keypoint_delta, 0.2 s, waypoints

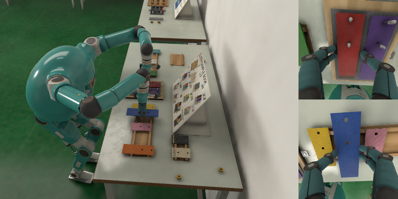R -25 911 993, 0 100 0, -7 0 -100, 51, tips 0 -35 145, 12 34 146, -12 34 147. L -8 924 1282, 0 100 1, -6 1 -100, 61, tips 0 39 145, 12 -39 147, -12 -39 147. Base. Camera 1813, 1 64 77, 100 -1 0

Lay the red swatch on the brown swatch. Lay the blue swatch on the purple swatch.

R500500500499500485501500515t500511498i500490498m500491499 L500500500500500495500500504t500501500i500500500m500500500
